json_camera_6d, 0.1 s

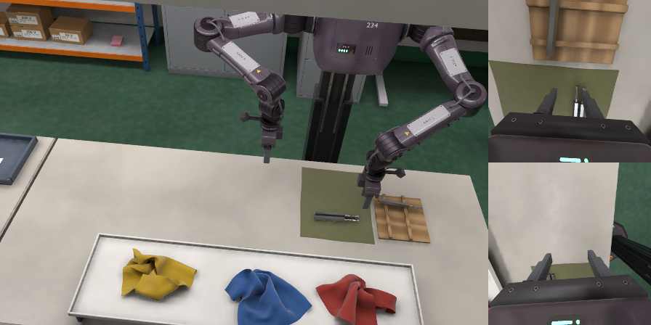R 82 -37 1604, -3 70 72, 9 -71 70, 70. L 430 131 1624, -3 70 72, -12 71 -70, 49. Base. Camera 2130, 3 -69 -72
{"right": {"position": [0.082, -0.037, 1.604], "rotation": [-0.995, -0.086, 0.042, 0.091, -0.713, 0.695], "gripper": 0.070}, "left": {"position": [0.430, 0.131, 1.624], "rotation": [0.992, 0.110, -0.060, -0.120, 0.708, -0.696], "gripper": 0.049}, "base": [0.000, 0.000, 0.000]}

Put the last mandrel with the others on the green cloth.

{"right": {"position": [0.081, -0.037, 1.604], "rotation": [-0.995, -0.087, 0.041, 0.091, -0.713, 0.695], "gripper": 0.070}, "left": {"position": [0.472, 0.124, 1.631], "rotation": [0.989, 0.129, -0.079, -0.147, 0.711, -0.687], "gripper": 0.042}, "base": [0.000, 0.000, 0.000]}
